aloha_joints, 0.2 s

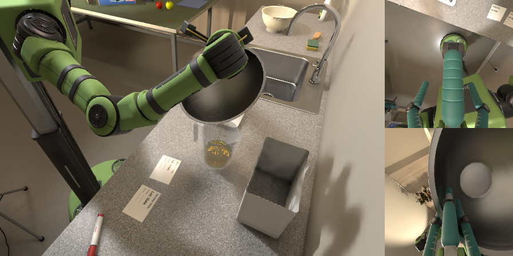R joints 53 57 -7 71 115 -94 30, 537 -350 395, 40 85 -35, -3 -37 -93, 24. L joints 123 3 -75 83 -57 109 -90, 346 -57 450, 0 0 -100, 0 -100 0, 102. Torso joints 855. Camera 274 -881 673, 22 67 -71, 95 -31 0
[2.150, 0.057, -1.302, 1.443, -1.003, 1.894, -1.577, 1.00, 0.933, 0.990, -0.124, 1.246, 2.007, -1.637, 0.520, 0.24, 0.855]

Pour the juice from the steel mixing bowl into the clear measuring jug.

[2.150, 0.058, -1.302, 1.447, -1.002, 1.894, -1.575, 1.00, 0.936, 0.988, -0.112, 1.208, 2.028, -1.650, 0.508, 0.00, 0.855]
